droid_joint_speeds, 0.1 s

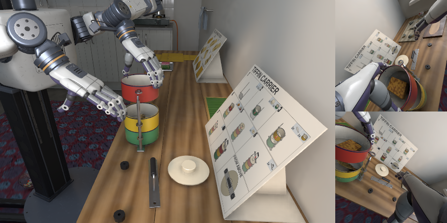R joints 97 66 -85 124 -106 71 -135, 500 -219 202, 0 0 -100, 96 29 0, 96, tips 15 -35 108, 21 127 109, 4 129 110, -13 129 106, -31 124 85. L joints 112 26 -98 113 72 -73 78, 509 1 221, 0 0 -100, -97 24 0, 96, tips 16 18 119, 21 -117 117, 4 -115 121, -13 -111 120, -28 -108 100. Torso joints 630. Base. Camera 866 -586 473, -35 81 -47, 91 41 1

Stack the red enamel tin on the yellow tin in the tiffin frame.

[-0.01, -0.02, -0.01, -0.02, 0.00, 0.00, -0.01, 0.00, 0.000, 0.000, 0.000, 0.000, 0.000, 0.000, 0.000, 0.000, 0.000, 0.000, 0.000, 0.000, 0.000, 0.000, 0.000, -0.01, 0.00, 0.00, -0.02, 0.00, 0.01, -0.02, 0.00, 0.000, 0.000, 0.000, 0.000, 0.000, 0.000, 0.000, 0.000, 0.000, -0.001, 0.017, 0.005, 0.000, 0.000, 0.000, 0.000, 0.000, 0.000, 0.00]
